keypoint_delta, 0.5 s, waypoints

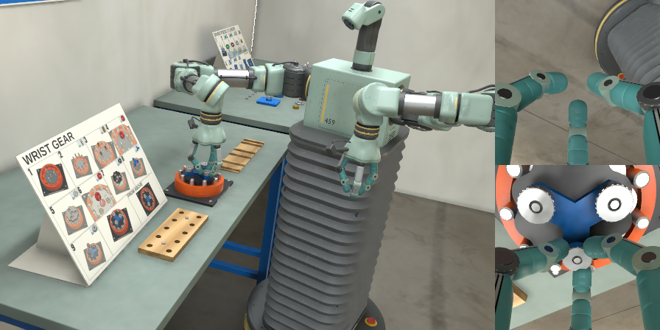R -55 601 1343, 1 100 0, 98 -1 18, 18, tips 0 -17 146, 15 6 145, -13 13 146. L 332 535 1160, 0 100 0, -75 0 66, 21, tips 0 18 146, 16 -9 147, -16 -9 147. Base. Camera 676, 4 39 92, 99 -11 0

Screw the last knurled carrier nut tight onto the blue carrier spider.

R501500500494501499503501500t500497500i502501500m498501500 L500500499504500498497501504t500500500i500500500m499500500 B500500500
